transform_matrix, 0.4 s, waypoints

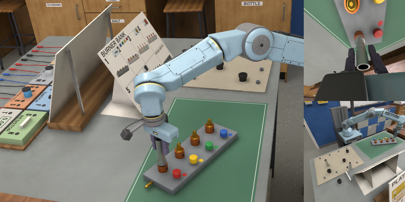R 619 403 109, 0 0 -100, -89 46 0, 31. Base. Camera 261 1320 860, 31 -80 -52, -95 -30 -11
matrix: -0.458 -0.889 0.002 0.619 -0.889 0.458 0.002 0.403 -0.003 -0.001 -1.000 0.109; gripper: 0.031
base: 0.000 0.000 0.000

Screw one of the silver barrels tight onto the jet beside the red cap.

matrix: -0.019 -1.000 0.001 0.620 -1.000 0.019 0.004 0.409 -0.004 -0.001 -1.000 0.110
